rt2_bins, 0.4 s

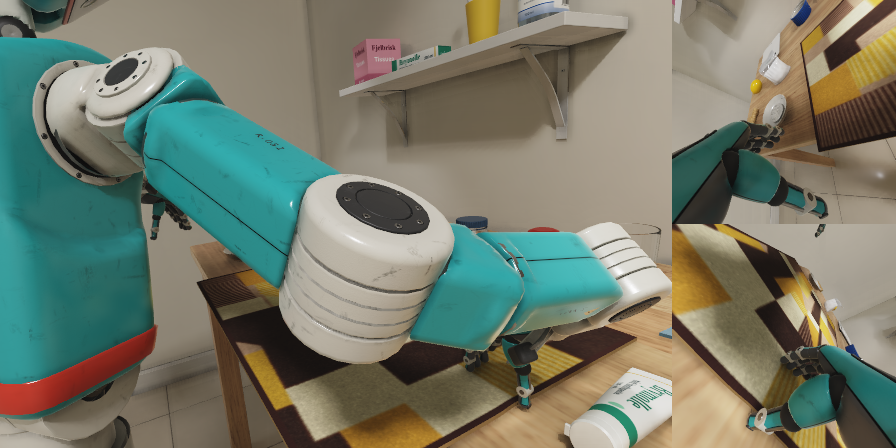R 158 -415 16, 6 6 -100, 70 71 9, 54, tips 10 0 83, 14 63 83, 3 65 83, -8 64 80, -18 64 70. L 363 151 130, 0 0 -100, -98 18 0, 63, tips 10 7 81, 14 -70 82, 3 -70 83, -8 -70 80, -19 -69 67. Camera -223 -391 265, 92 33 -20, 31 -95 -9

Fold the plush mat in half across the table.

0 129 128 126 128 128 128 90 128 126 127 128 127 127 128 123 128 128 125 128 128 125 129 128 128 128 128 128 128 0 128 128 128 128 128 128 128 128 128 128 128 128 128 128 128
